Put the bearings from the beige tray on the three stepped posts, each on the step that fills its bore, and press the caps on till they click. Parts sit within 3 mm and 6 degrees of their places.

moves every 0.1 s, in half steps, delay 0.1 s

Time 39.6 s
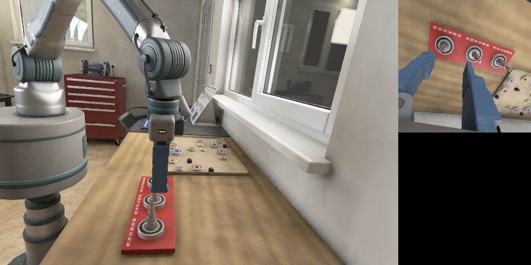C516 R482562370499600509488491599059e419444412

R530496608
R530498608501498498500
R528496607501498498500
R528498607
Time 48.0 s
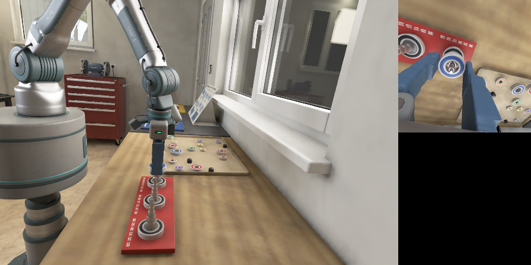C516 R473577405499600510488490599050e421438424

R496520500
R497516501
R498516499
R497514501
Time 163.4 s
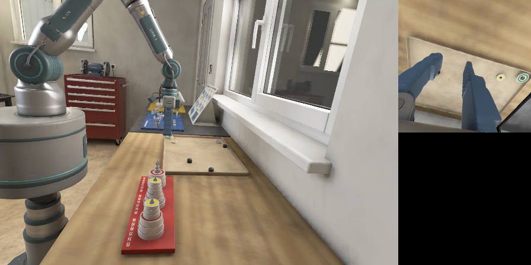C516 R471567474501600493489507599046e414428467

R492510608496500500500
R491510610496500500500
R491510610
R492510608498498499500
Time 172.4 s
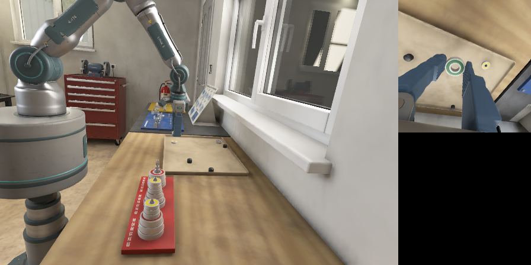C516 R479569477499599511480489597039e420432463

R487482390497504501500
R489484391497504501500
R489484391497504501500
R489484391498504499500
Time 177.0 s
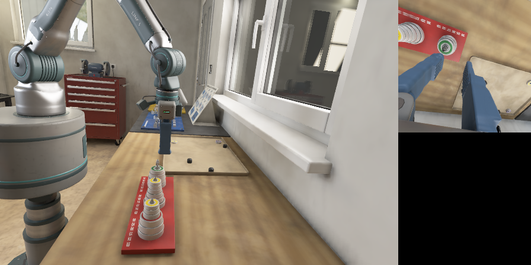C516 R479562417498600507484493598044e416431435

R541504600488484496500
R541506600490484497500
R544508599490482497500
R544510599489482495500
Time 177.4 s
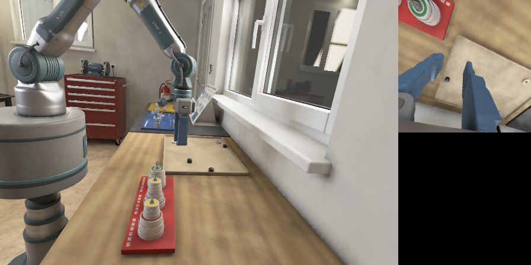C516 R489564438500600498471502596044e421433448

R542508598489482495500
R542508598491484495500
R544510599491484495500
R544508599490482493500
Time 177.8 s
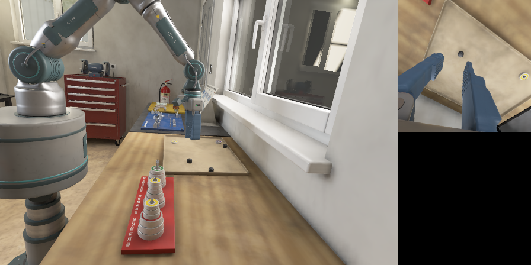C516 R499566460504599490460511591044e427438461

R544508599490482493500
R544508599490482493500
R544510599490482493500
R543508601492484494500
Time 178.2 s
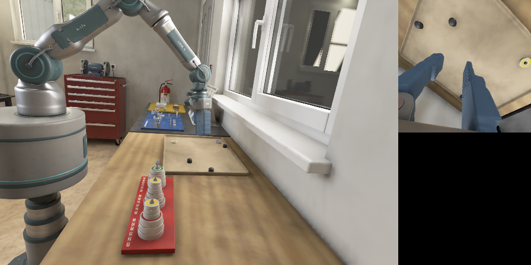C516 R509569481510598483448520583044e431445475

R544508599493484492500
R544508599491482491500
R544510599491482491500
R544510599493484492500
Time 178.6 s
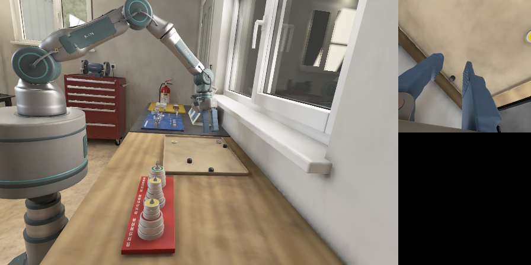C516 R519571503517596478440528574044e434456488

R543512596493486492500
R539518590495488493500
R530530572497492496500
R519536546499496497500
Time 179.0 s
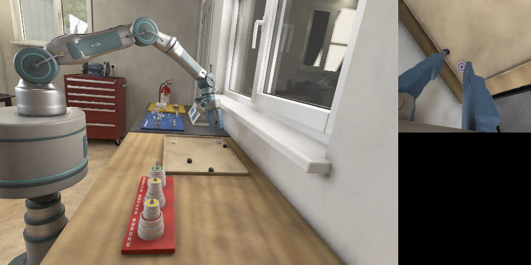C516 R528576522523594475435534568044e438471500

R510532521
R502520505
hold
R498500499
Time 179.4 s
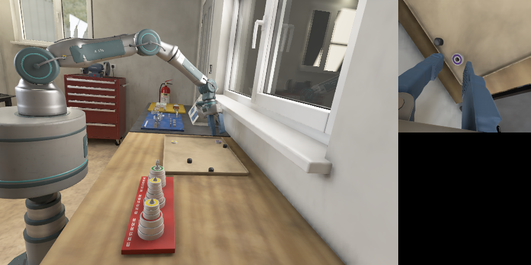C516 R529581525524594475435534567044e439476502

R498498499
hold
hold
hold
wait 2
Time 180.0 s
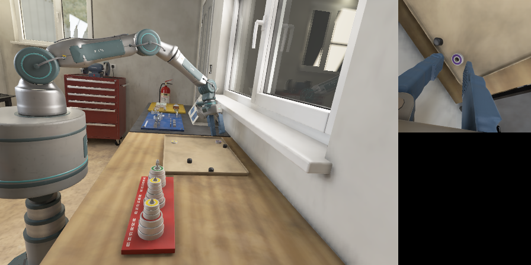C516 R529581525524594475435534567044e439476502

R505500489
R515504479
R524508472
R526508471
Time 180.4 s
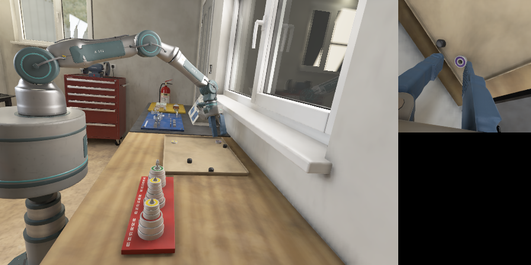C516 R532582521524594475435534567044e441479500

R520512474
R514516482
R506512492
R499508497
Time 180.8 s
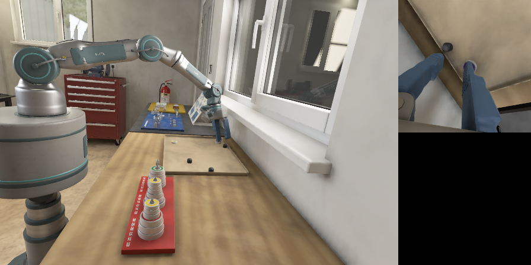C516 R536586518524594475434534567044e443483498

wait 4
R498500499
hold
hold
R492500498
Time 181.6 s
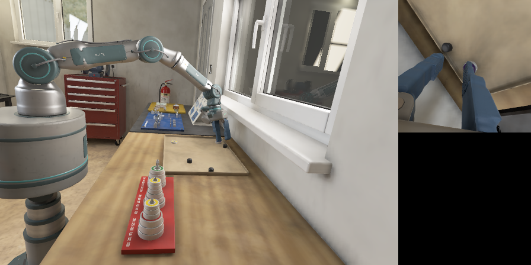C516 R536586518524594475435534567044e443483498

R486500497
R482500495
R484500496
R489492499502500501500
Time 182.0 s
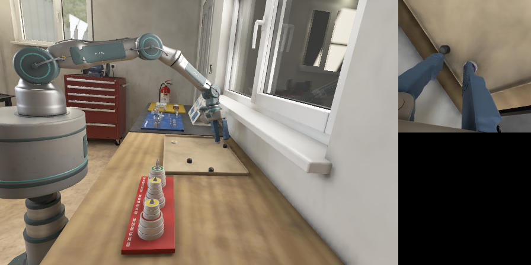C516 R534586517524594475435534567044e442480498

R493484501506500505500
R494480504513500514500
R491484504521500520500
R489488508524500524500
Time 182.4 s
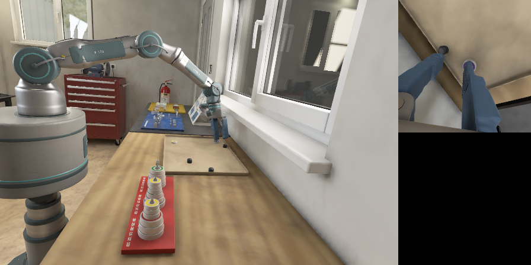C516 R532584518515598484432522570044e443479495

R487490511524500524500
R484492514526500524500
R484490514527500523500
R486490511521500520500
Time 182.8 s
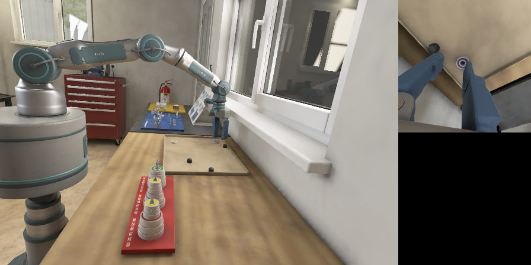C516 R530582521498600502431497572044e447484489

R487492511517500515500
R490496506509500509500
hold
R496496500
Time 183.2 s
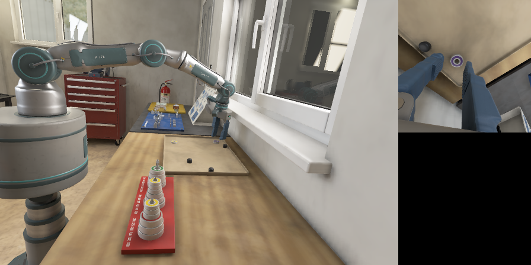C516 R528582522490599510431486571044e448488488

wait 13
R494506499500500500494
R493518501
R495528502
R496528500
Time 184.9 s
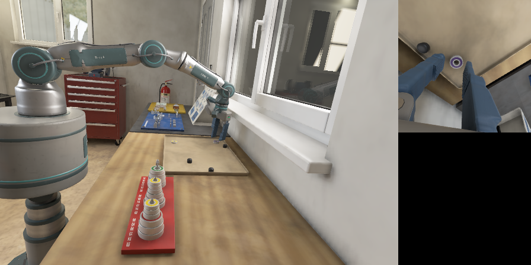C516 R528584522490599510431486571038e449490488

R496522500
R496512500
hold
hold
